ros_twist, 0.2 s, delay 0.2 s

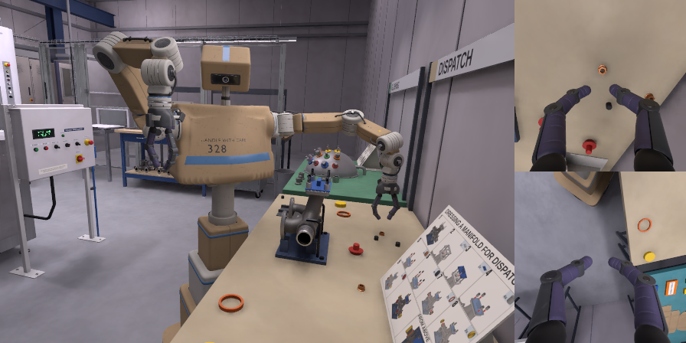R 375 -317 353, 0 0 -100, 86 51 0, 24, tips 0 -20 145, 0 20 146. L 392 558 88, 0 0 -100, 39 92 0, 28, tips 0 22 147, 0 -22 147. Base. Camera 1221 -461 523, -87 45 -22, 45 89 4

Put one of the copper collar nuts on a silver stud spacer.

right_twist: {linear: {x: 0.000, y: 0.000, z: 0.000}, angular: {x: 0.00, y: 0.00, z: 0.00}}
right_gripper: {position: 0.024}
right_thumb: {thumb_x: 0.000, thumb_y: 0.000, thumb_z: 0.000}
right_index: {index_x: 0.000, index_y: 0.000, index_z: 0.000}
left_twist: {linear: {x: -0.005, y: 0.012, z: -0.015}, angular: {x: 0.01, y: -0.02, z: 0.04}}
left_gripper: {position: 0.028}
left_thumb: {thumb_x: 0.000, thumb_y: 0.000, thumb_z: 0.000}
left_index: {index_x: 0.000, index_y: 0.000, index_z: 0.000}
cmd_vel: {linear: {x: 0.000, y: 0.000}, angular: {z: 0.00}}
